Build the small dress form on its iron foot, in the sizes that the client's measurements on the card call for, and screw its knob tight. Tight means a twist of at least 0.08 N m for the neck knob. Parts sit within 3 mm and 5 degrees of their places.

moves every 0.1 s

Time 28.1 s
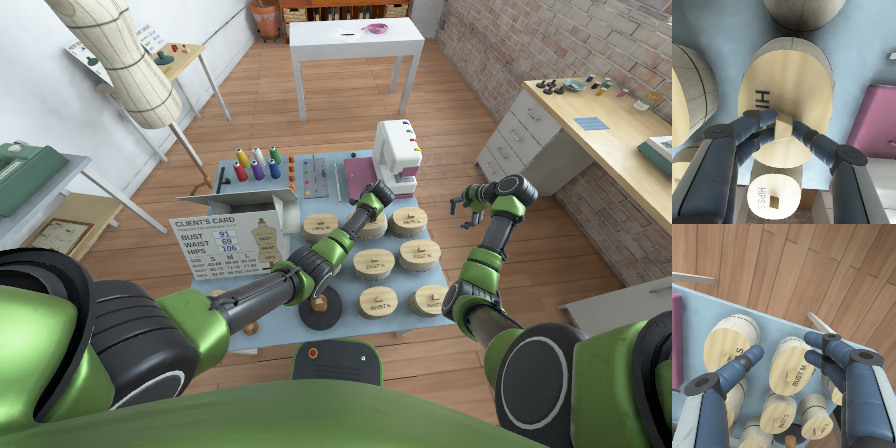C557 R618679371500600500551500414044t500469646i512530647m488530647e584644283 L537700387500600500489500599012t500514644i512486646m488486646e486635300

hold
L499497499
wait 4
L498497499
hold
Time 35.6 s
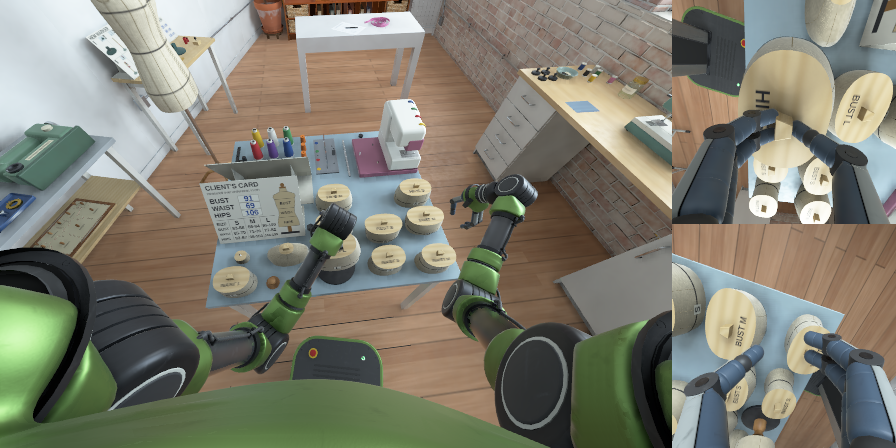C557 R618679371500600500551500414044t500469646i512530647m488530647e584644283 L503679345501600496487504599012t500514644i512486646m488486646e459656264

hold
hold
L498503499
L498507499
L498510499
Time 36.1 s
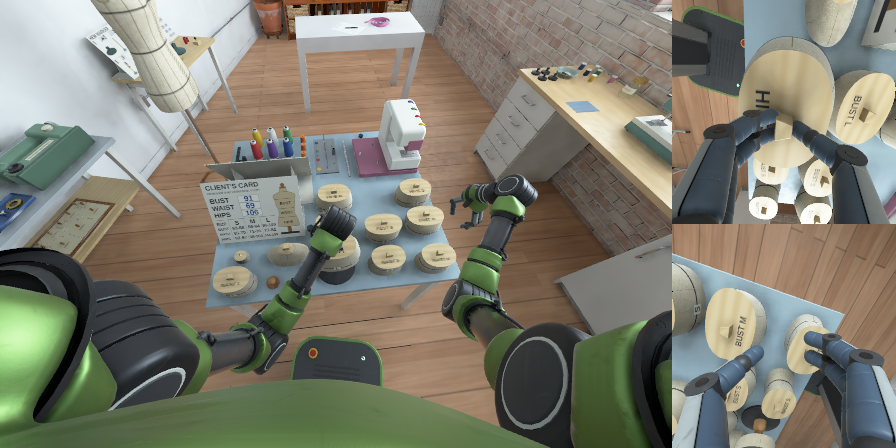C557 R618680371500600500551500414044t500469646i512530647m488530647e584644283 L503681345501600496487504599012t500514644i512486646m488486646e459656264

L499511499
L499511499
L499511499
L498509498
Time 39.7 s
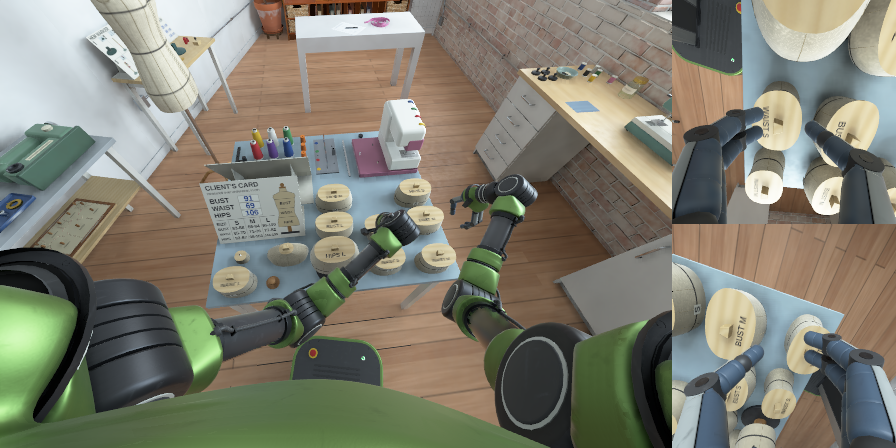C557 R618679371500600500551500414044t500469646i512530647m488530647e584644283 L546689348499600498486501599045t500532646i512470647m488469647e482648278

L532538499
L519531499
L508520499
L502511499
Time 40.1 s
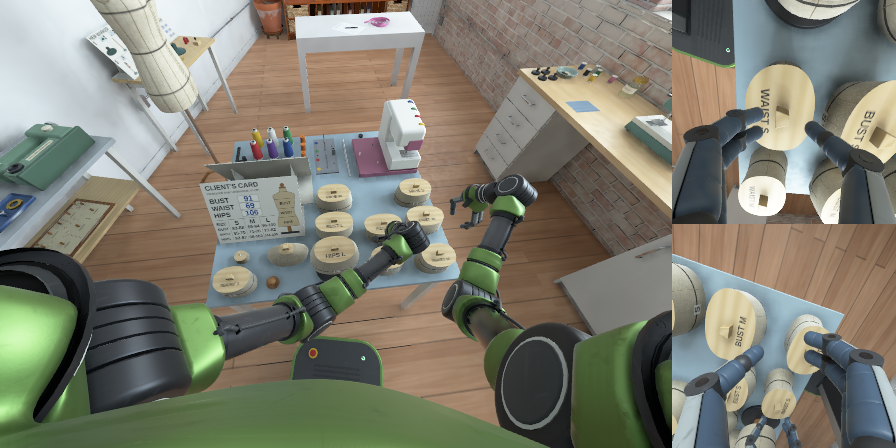C557 R618680371500600500551500414044t500469646i512530647m488530647e584644283 L554701347499600499485500599045t500532646i512470647m488469647e487645279

hold
hold
L499499499
hold
L499500499
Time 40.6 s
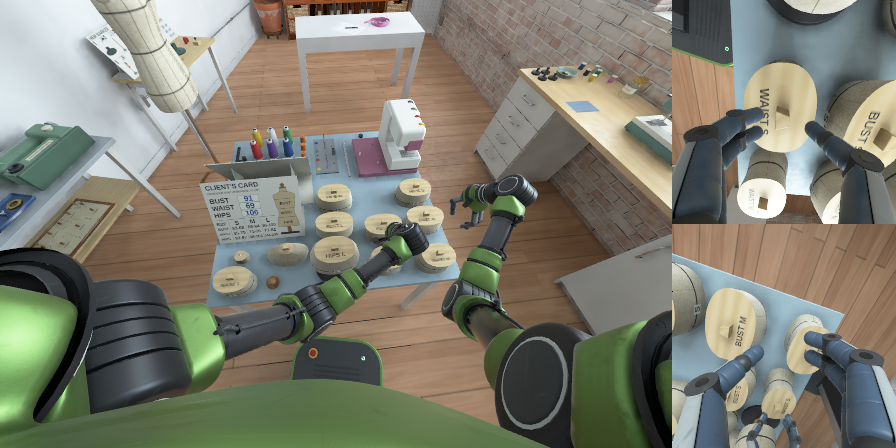C557 R618680371500600500551500414044t500469646i512530647m488530647e584644283 L555702347500600500485500599045t500532646i512470647m488469647e487645279

L500505499
L502511498t500495500i500505500m500505500
L502516498501500500500
L502517498t500499500i500501500m500501500
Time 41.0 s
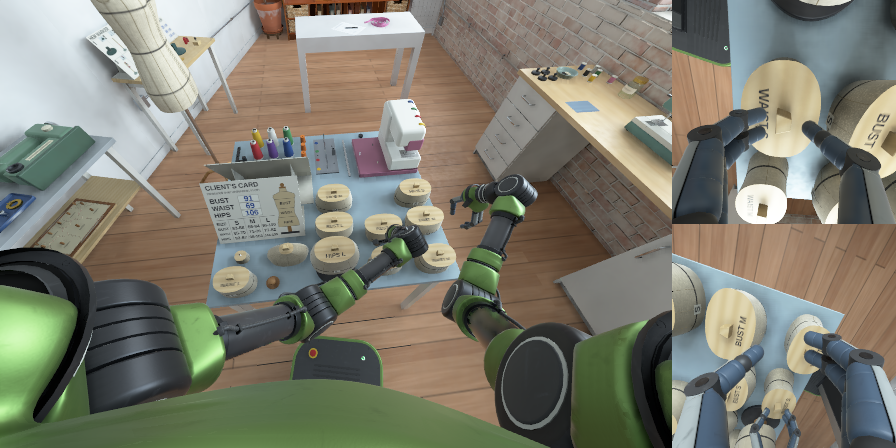C557 R618679371500600500551500414044t500469646i512530647m488530647e584644283 L556706347500600500485500599038t500528646i512473647m488473647e488645279

L501512499t500492498i500506499m500506499
Lt500499500i500501500m500501500
L499501499t500493498i500506499m500506499
Lt500498500i500503500m500503500
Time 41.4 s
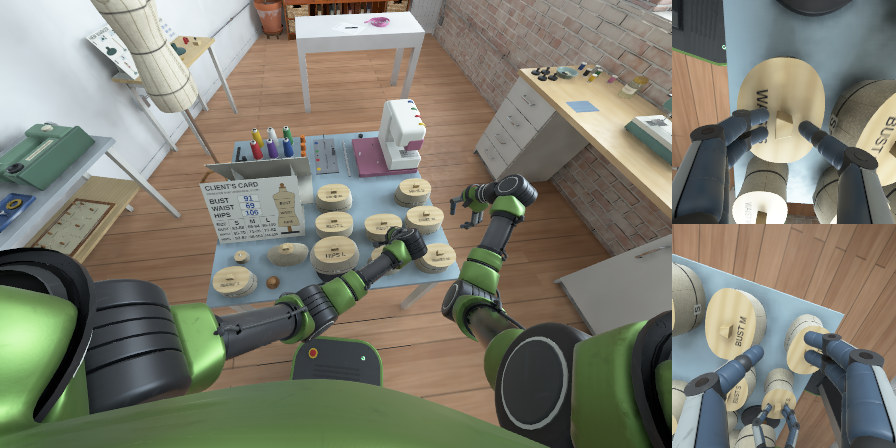C557 R618679371500600500551500414044t500469646i512530647m488530647e584644283 L556708347500600500485500599030t500524645i512477646m488476646e488644279

Lt500496500i500505500m500505500
Li500504500m500504500
Lt500497501i500504500m500504500
Lt500497500i500504500m500504500
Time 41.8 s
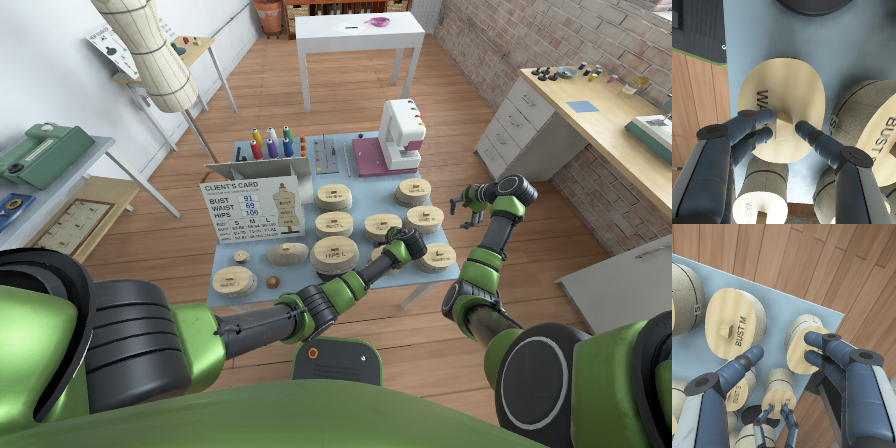C557 R618679371500600500551500414044t500469646i512530647m488530647e584644283 L556708347500600500485500599022t500520645i512481646m488481646e488644279

Lt500496500i500504500m500504500
Lt500496500i500504500m500504500
Lt500496500i500504500m500504500
Lt500501500i500499500m500504500
Lt500495498i500504499m500503499
Lt500484493i500512495m500511495
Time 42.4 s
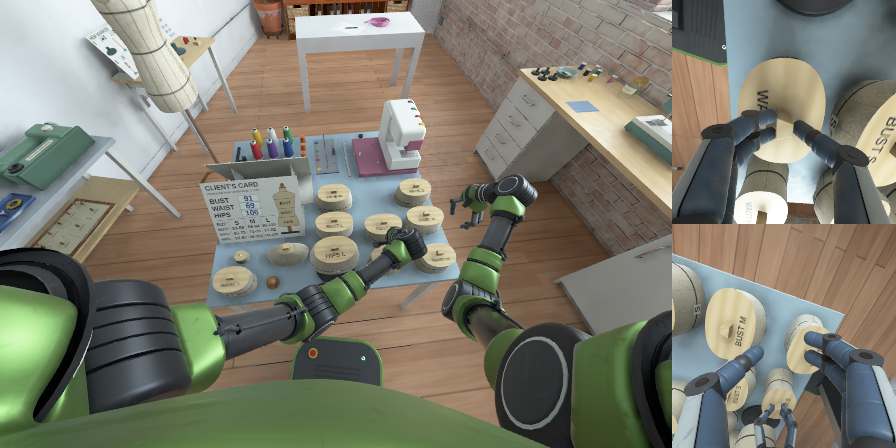C557 R618679371500600500551500414044t500469646i512530647m488530647e584645283 L556708347500600500485500599015t500517645i512485646m488485647e488645279

Lt500474487i500520491m500519491
Lt500473485i500521490m500521490
L499496499t500474486i500521490
L499492499
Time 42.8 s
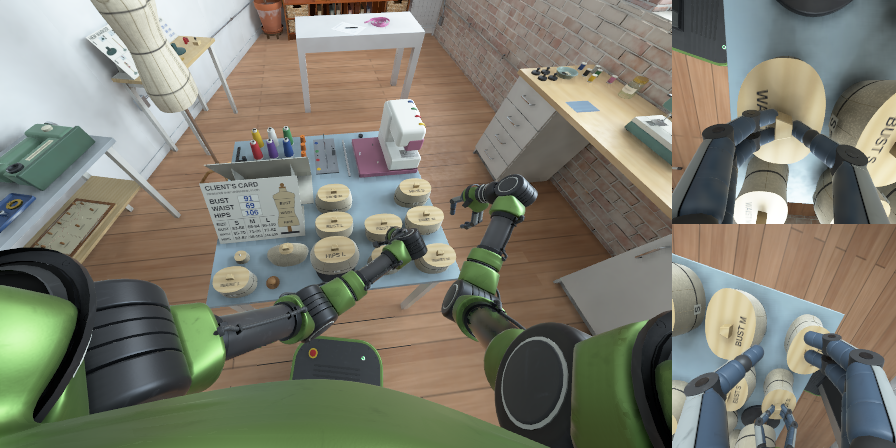C557 R618679371500600500551500414044t500469646i512530647m488530647e584644283 L556708347500600500485500599012t500514644i512485646m488486646e488644279

L499487499t500475487
L499483499m500521490
L499482499
L499484499
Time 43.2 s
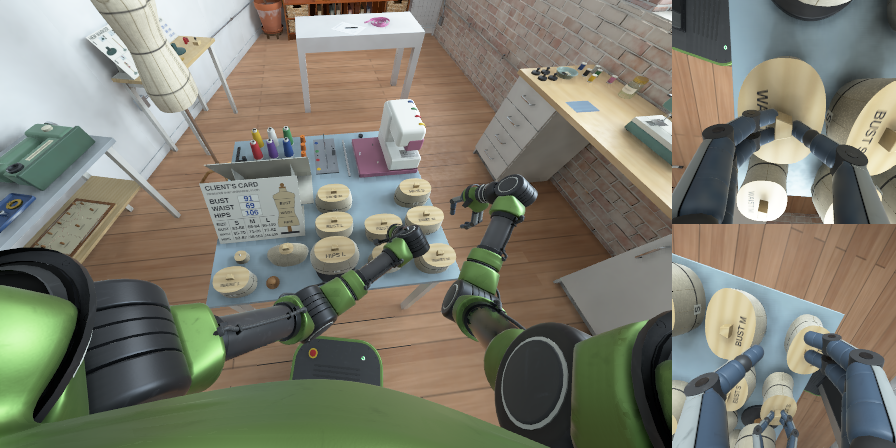C557 R618679371500600500551500414044t500469646i512530647m488530647e584644283 L556703347500600500485500599012t500514644i512485646m488486646e488645279

L499489499
hold
hold
hold
hold
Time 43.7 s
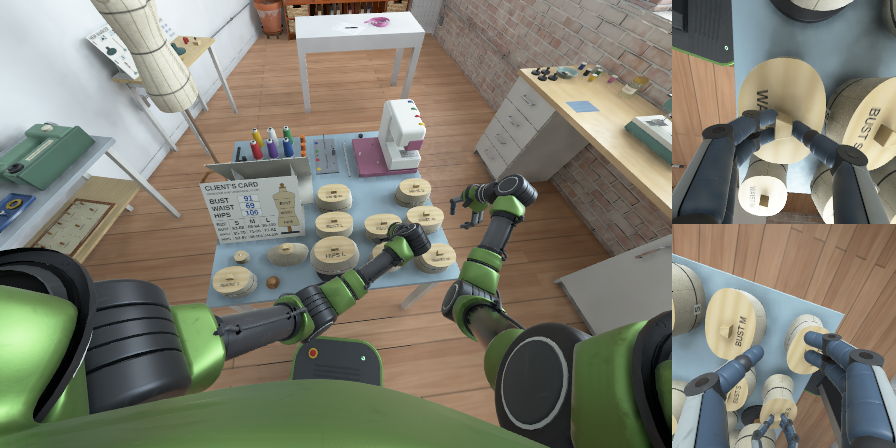C557 R618680371500600500551500414044t500469646i512530647m488530647e584644283 L556701347500600500485500599012t500514644i512485646m488486646e488645279

L499493499
L498486499
L497472498
L495459498
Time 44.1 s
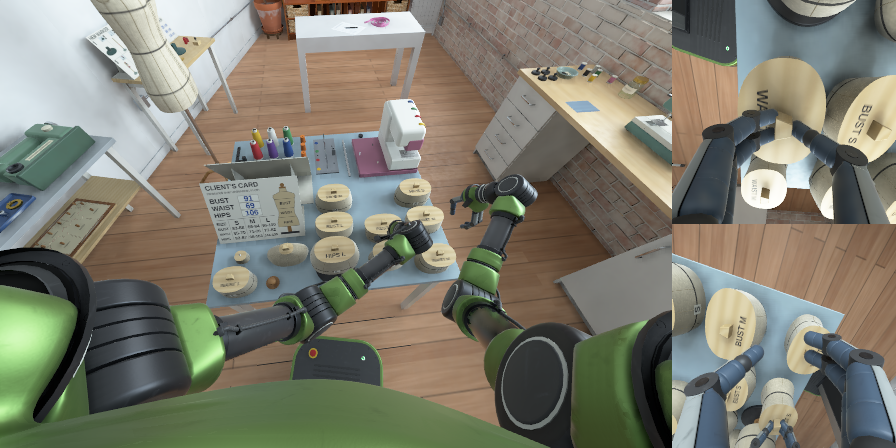C557 R618680371500600500551500414044t500469646i512530647m488530647e584644283 L556696347500600501485499599012t500514644i512485646m488486646e488645279

L491446496499500500500
L486438495
L479435494498500500500
L473435494498501500500
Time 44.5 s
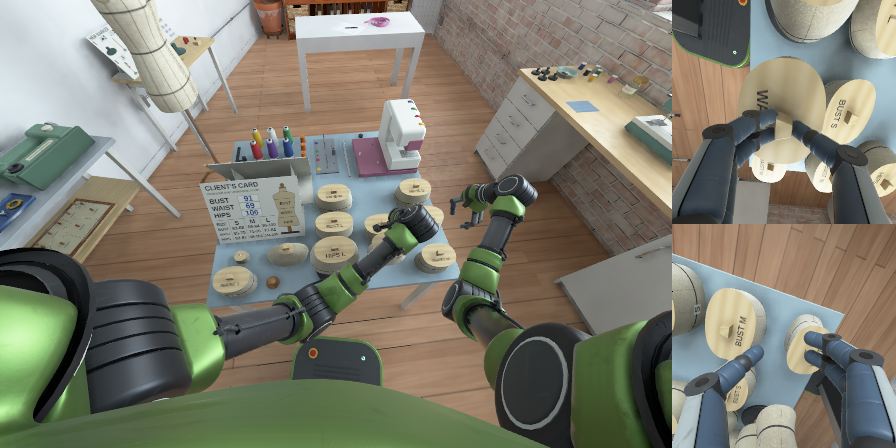C557 R618680371500600500551500414044t500469646i512530647m488530647e584644283 L551676346500600499485501599012t500514644i512485646m488486646e487645279

L465439495
L459443495498501500500
L451449495498501500500
L445456496498501501500
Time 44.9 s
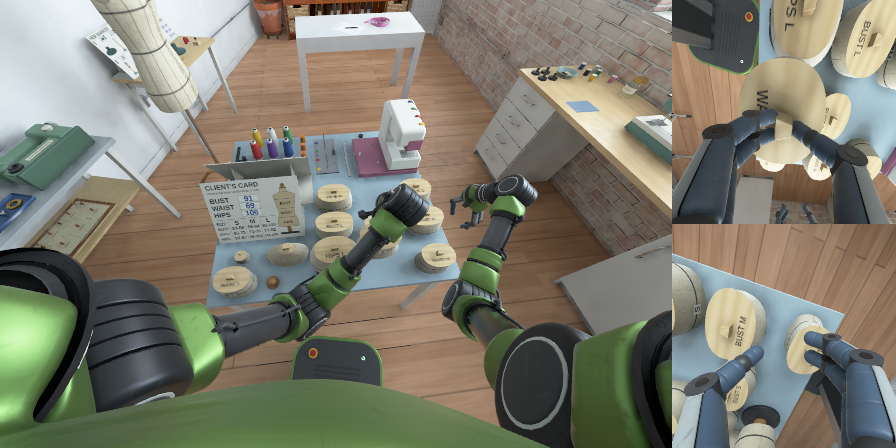C557 R618680371500600500551500414044t500469646i512530647m488530647e584644283 L538657344501600498486502599012t500514644i512485646m488486646e484646280

L439465498498501501500
L435475499
L432488500t500476488i500522490m500522490
L432500501499501501500
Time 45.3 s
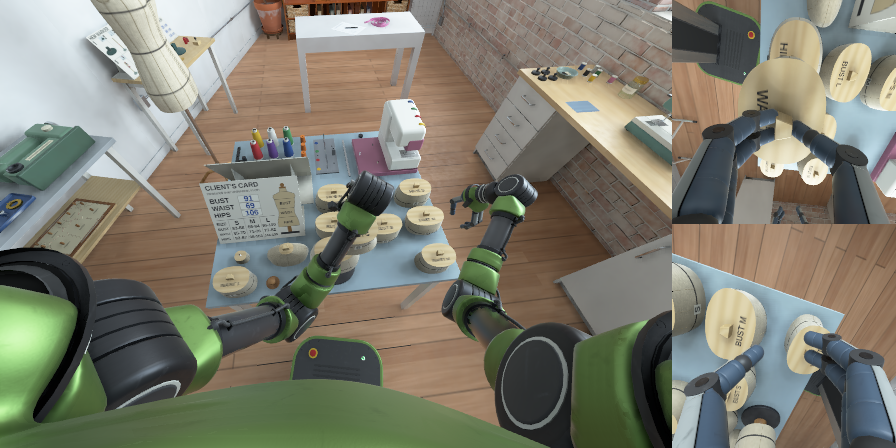C557 R618680371500600500551500414044t500469646i512530647m488530647e584644283 L517650344501600496487504599012t500514644i512485646m488486646e476649280

L443512502
L456520502
L474522501
L487520500
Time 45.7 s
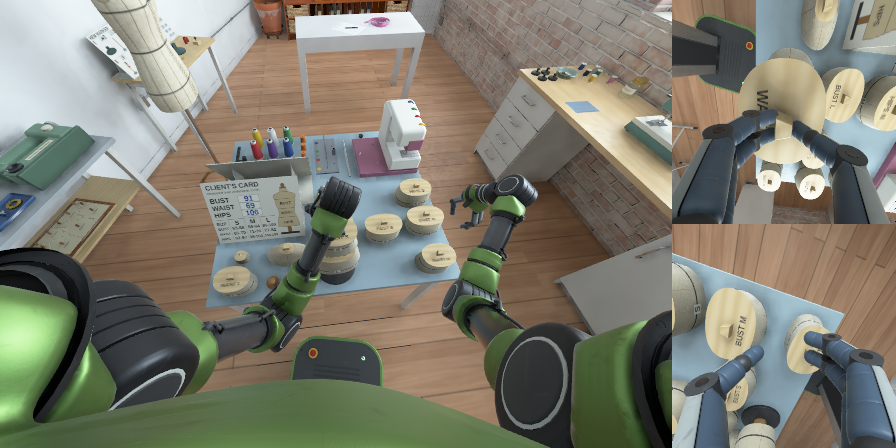C557 R618679371500600500551500414044t500469646i512530647m488530647e584644283 L503656345500600496488504599012t500514644i512485646m488486646e467653275

L495513499
hold
hold
hold
hold
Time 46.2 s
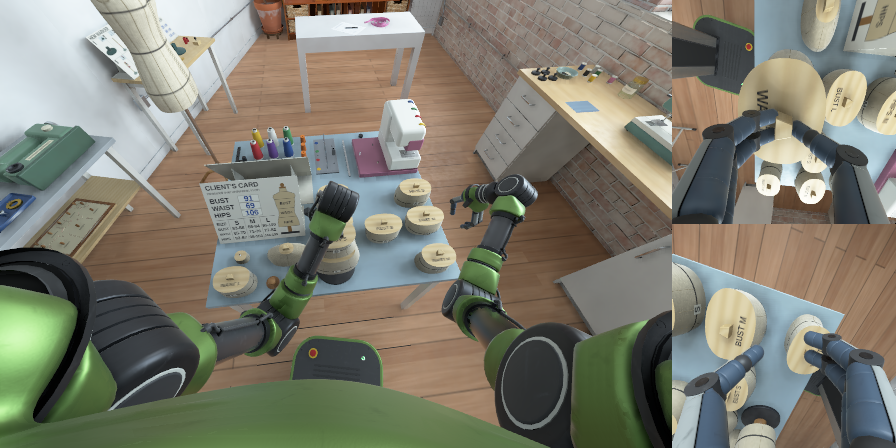C557 R618679371500600500551500414044t500469646i512530647m488530647e584644283 L503659345500600496488504599012t500514644i512485646m488486646e465654273

L499503499
L499507499500500499500
L499511499
L499512499
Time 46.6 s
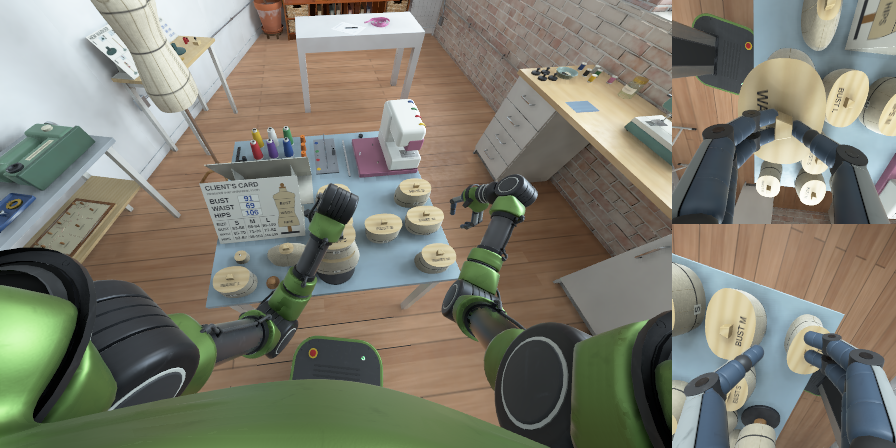C557 R618679371500600500551500414044t500469646i512530647m488530647e584644283 L503661345500600496488504599012t500514644i512485646m488486646e464654272

L499512499
L498512499
L498511499
L498510500
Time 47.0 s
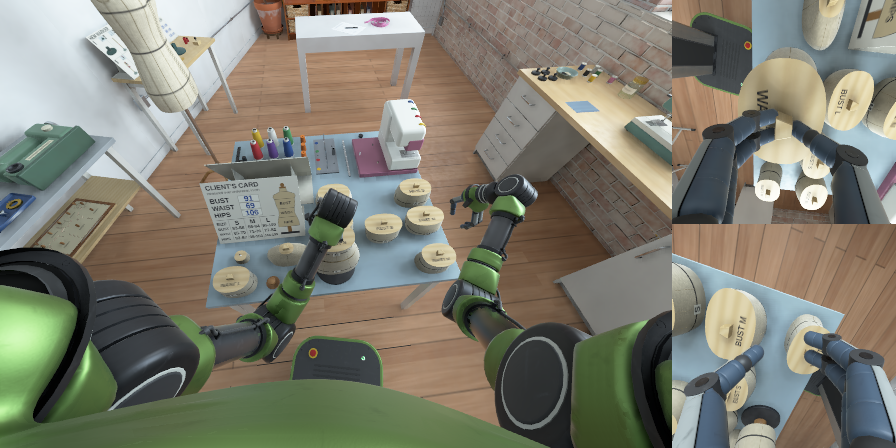C557 R618679371500600500551500414044t500469646i512530647m488530647e584644283 L503665345501600495488505599012t500514644i512485646m488486646e463655270

L498508500
L498506499
hold
L499501499
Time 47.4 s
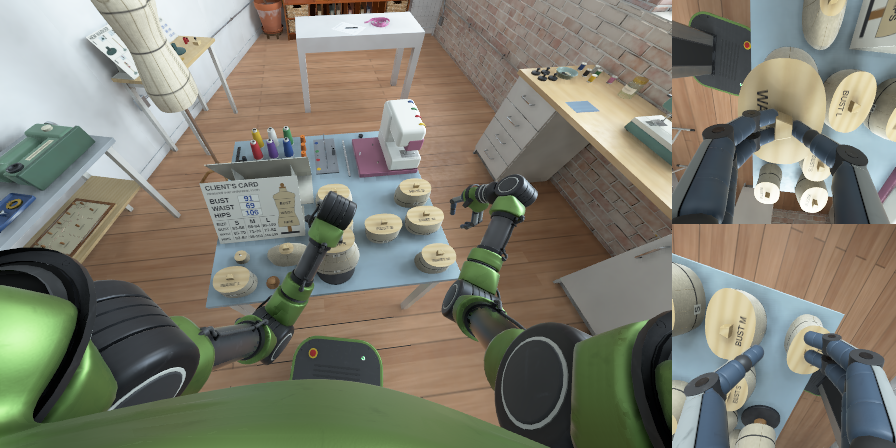C557 R618679371500600500551500414044t500469646i512530647m488530647e584644283 L502667345501600496488504599012t500514644i512485646m488486646e462655269

hold
Lt500477489m500523489
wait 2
Lt500488495i500512496m500512495
Lt500499500i500501500m500501500
Lt500501500i500499500m500499500
Lt500502500i500497500m500497500
Lt500503500i500497500m500497500
Lt500508500i500492500m500492500
Lt500508501m500492500
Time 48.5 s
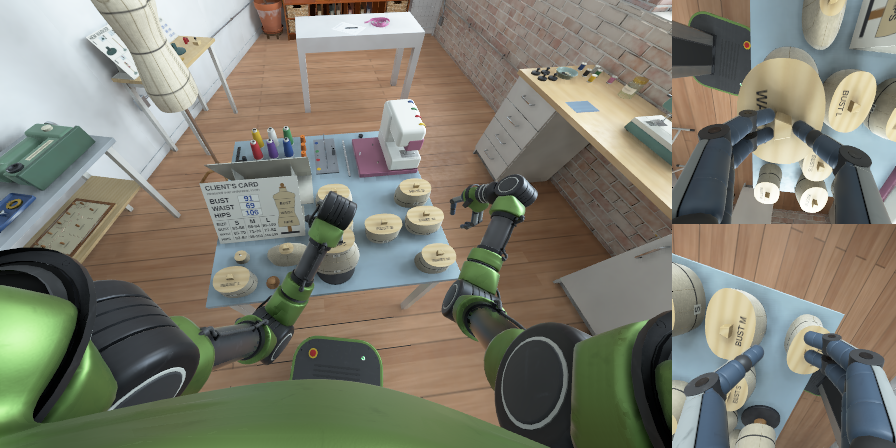C557 R618680371500600500551500414044t500469646i512530647m488530647e584644283 L502668345501600496488504599021t500519644i512481646m488481646e462655269

L499500499m500494500
Lt500503501
Lt500503501
R497501502500501500500 L499498499t500509501i500494500m500494500
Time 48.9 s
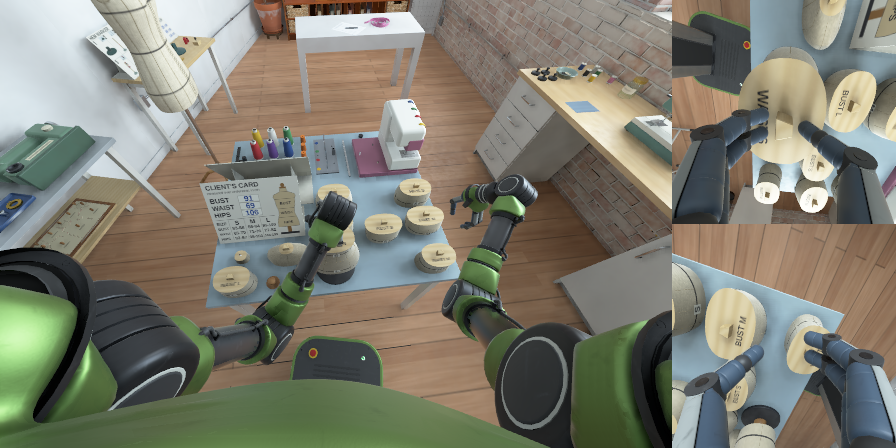C557 R618679371500600500550500414044t500469646i512530647m488530647e584644283 L502667345501600496488504599032t500525645i512475647m488475646e462655269

R494504506500502500500 L499493499t500510500
R489509516500506500500 L499486500t500510500
R482515528500511500500 L499478500t500503500
R475521540500517500500 L494473503500498500500t500499500
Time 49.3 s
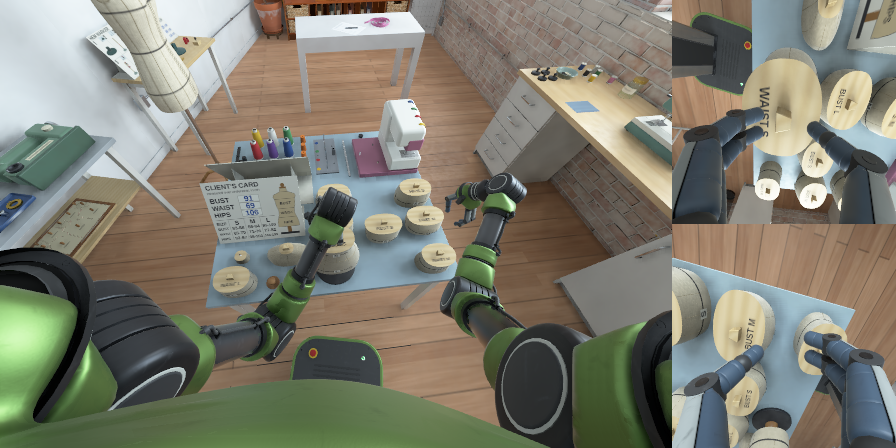C557 R615683377500600500543500410044t500469646i512530647m488530647e583644285 L502663345501600496488504599047t500534645i512470647m488470646e463654271

R468526549500522500500 L488470509500494500500t500497500
R467530550501525499500 L476472519501487501500
R470534545501523499500 L463478530501480501500
R477533534501518499500 L453487537501474501500
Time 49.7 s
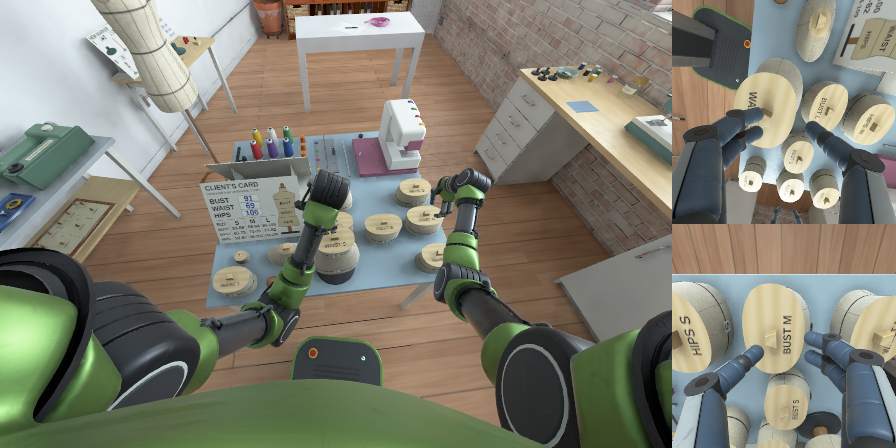C557 R605694393500600499518499402044t500469646i512530647m488530647e579640294 L494654352501600497472503596045t500532645i512470647m488470646e465652277

R485528520501512499500 L446496540502469501500
R492519509501507499500 L442503538502467501500
R497510503 L440510535502467501500
R499503500 L441512531502470501500
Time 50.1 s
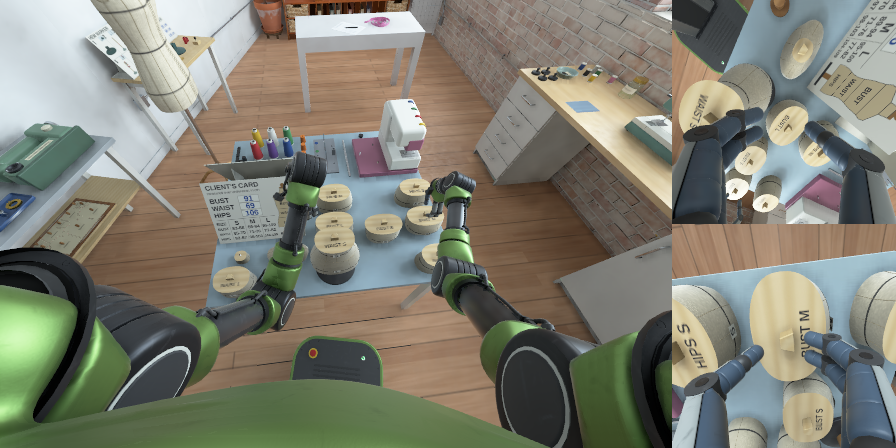C557 R602700397500600499510499400044t500469646i512530647m488530647e578638297 L476656365501600498439502579045t500532645i512470647m488470646e463650285

L445514526502475501500
L455511521502482501500
L467507515502488501500
L479503509
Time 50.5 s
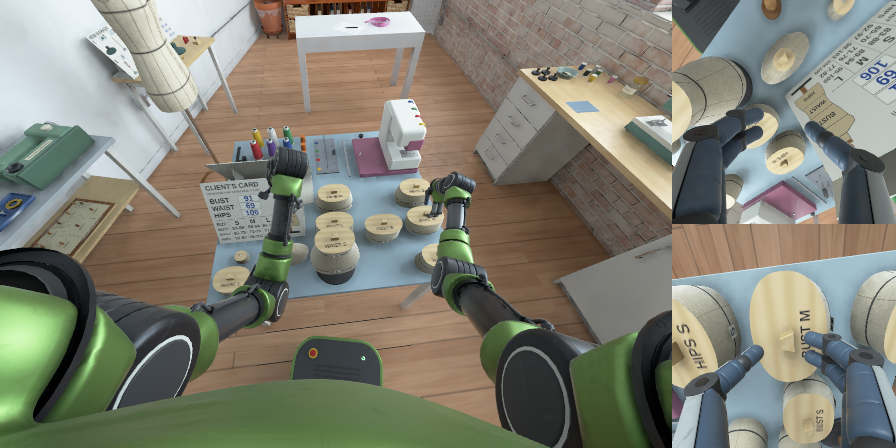C557 R602701397500600500510500400044t500469646i512530647m488530647e578638297 L461659372501600500424501565045t500532645i512470647m488470646e459649289

hold
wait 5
L500500499
hold
hold
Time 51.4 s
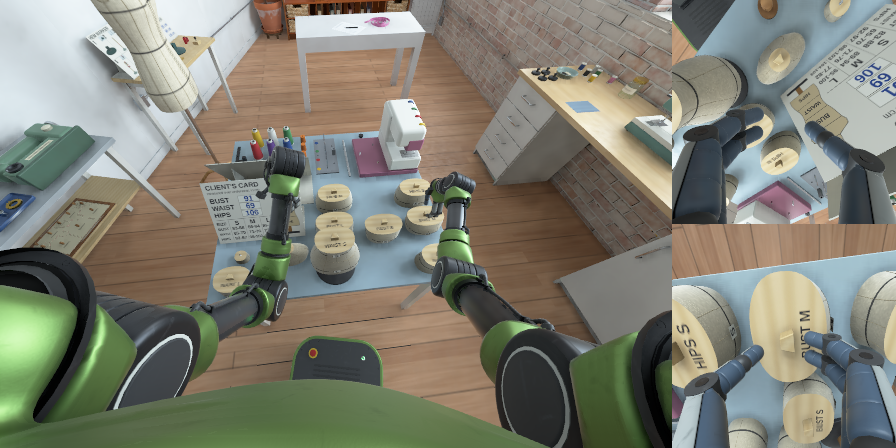C557 R602701397500600500510500400044t500469646i512530647m488530647e578638297 L460660373500600501423500564045t500532645i512470647m488470646e458649289

R499505498
R499510497501499501500t500504500i500496500m500496500
R499515496t500504499i500497499m500497499
R499515496t500514497i500490498m500490498 L500499499
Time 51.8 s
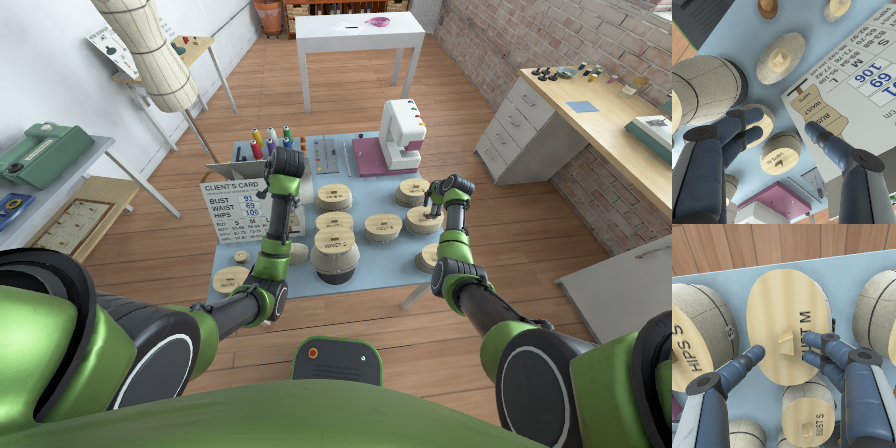C557 R602703396500600500511500401040t500471645i512528647m488528647e578638296 L460660373500600501423500564045t500532645i512470647m488470646e458649289

R499511497t500503500i500498500m500498500
Rt500511497i500491498m500491498
Rt500496501i500502501m500502501
Rt500501501i500498501m500498501
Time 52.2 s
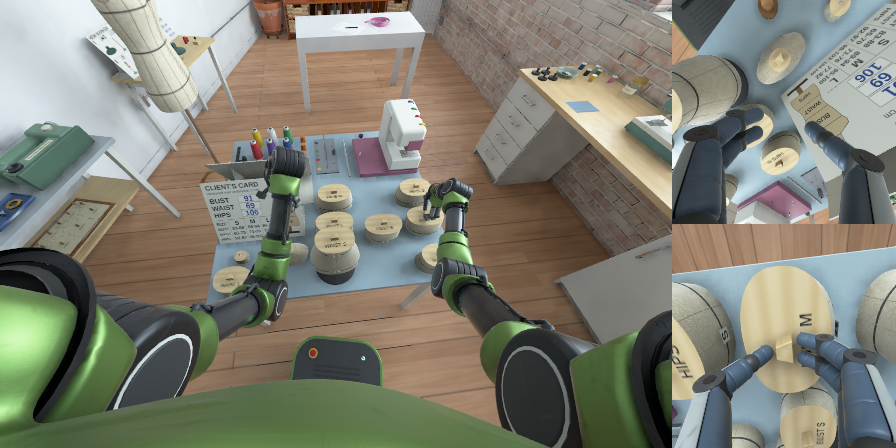C557 R602706396499600500511500401024t500480643i512521645m488521645e578638296 L460660373500600501423500564045t500532645i512470647m488470646e458649289

Rt500500502i500498501m500498501
hold
R500499499t500504500i500495500m500495500
Rt500504500i500496500m500496500
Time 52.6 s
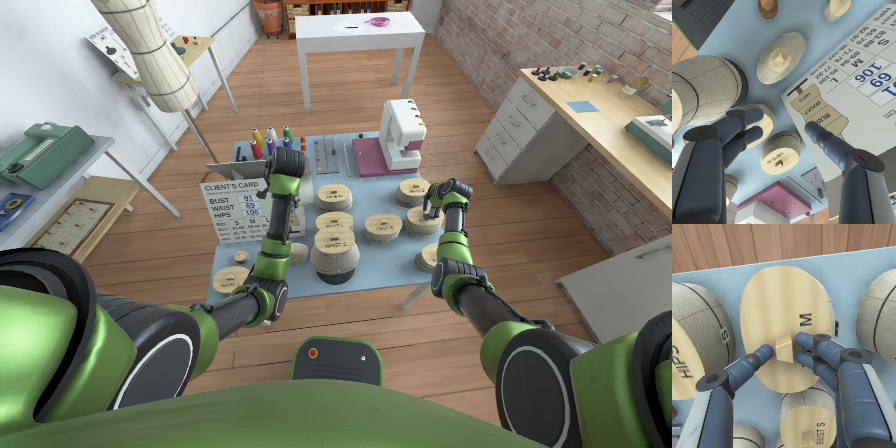C557 R602706396499600500511500401022t500480645i512519646m488519646e578638296 L460660373500600501423500564045t500532645i512470647m488470646e458649289

Rt500504500i500496500m500496500
Rt500504500i500496500m500496500
Rt500504500i500496500m500496500
Rt500504498i500497499m500497499
R499496499t500515493i500489495m500489495
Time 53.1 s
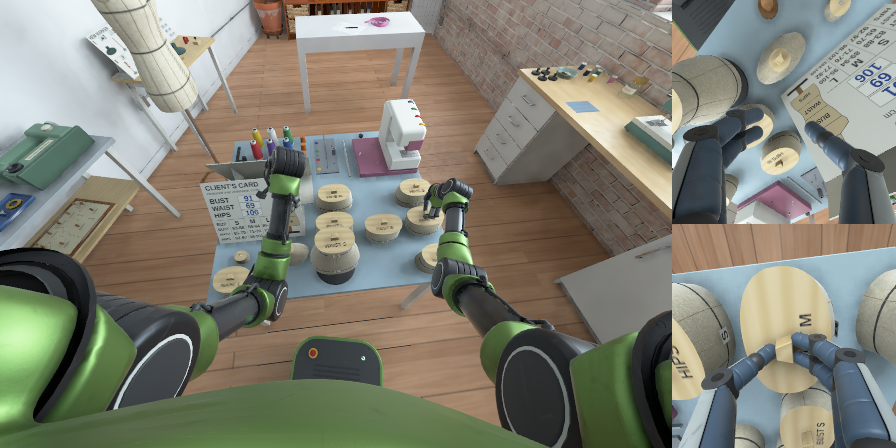C557 R602706396499600500511500401015t500484646i512516647m488516647e578638296 L460660373500600501423500564045t500532645i512470647m488470646e458649289

R499493499t500524487i500481491m500481491
R499487499t500527485i500479490m500478490
R500482499i500479490
R500481499t500524487i500478490
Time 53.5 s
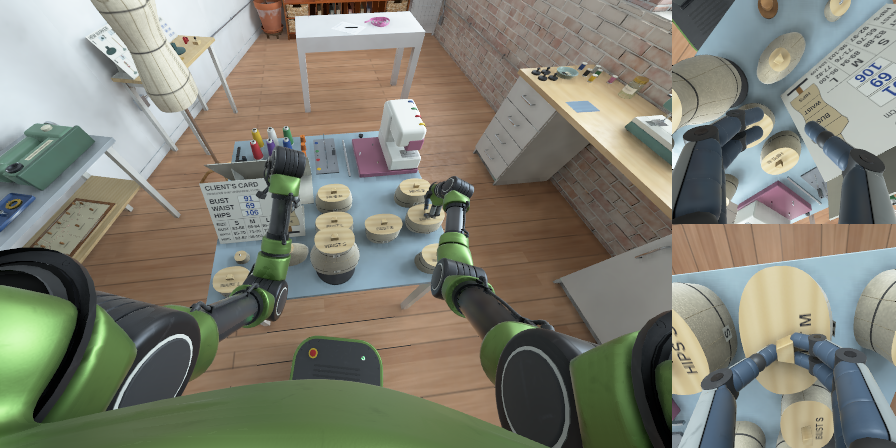C557 R602704396499600500511500401012t500487644i512515646m488515646e577639296 L460660373500600501423500564045t500532645i512470647m488470646e458649289

R500483499
R499489499
R499493499
hold
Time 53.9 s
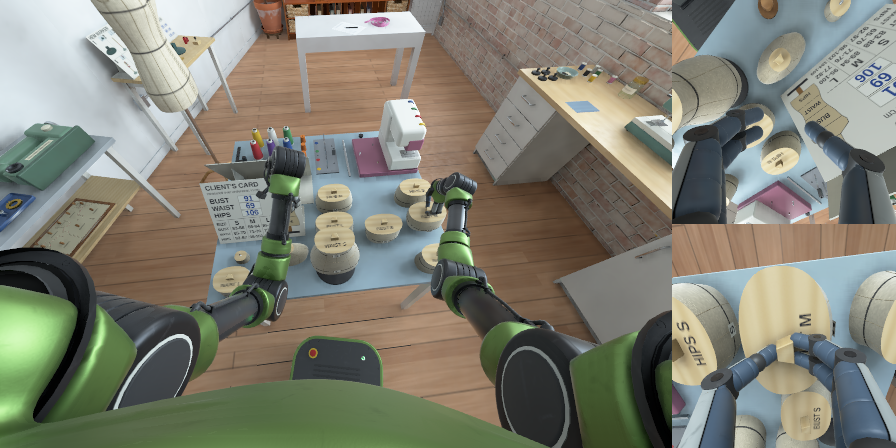C557 R602700396499600500511501401012t500487644i512515646m488515646e577639295 L460660373500600501423500564045t500532645i512470647m488470646e458649289

hold
hold
R500493499500499500500
R499485499
R499472498500498500500
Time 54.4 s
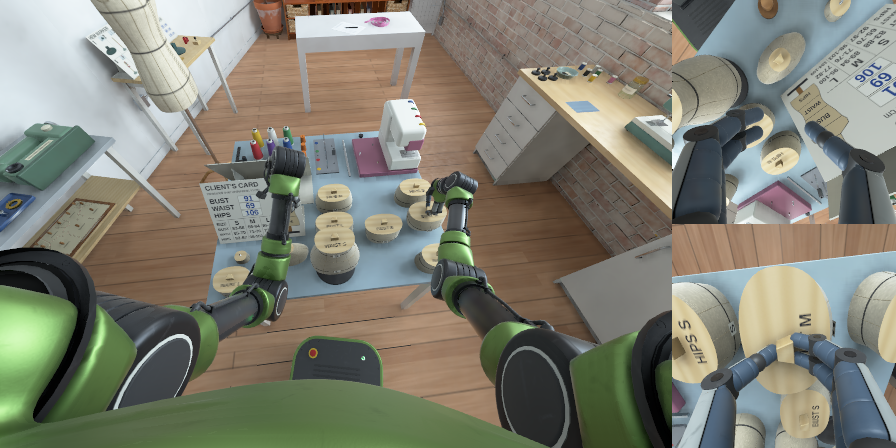C557 R602698396499600500511500401012t500487644i512515646m488515646e577639295 L460660373500600501423500564045t500532645i512470647m488470646e458649289

R497459497499497499500
R494447494499496499500
R491438492499495499500
R487434489499493500500
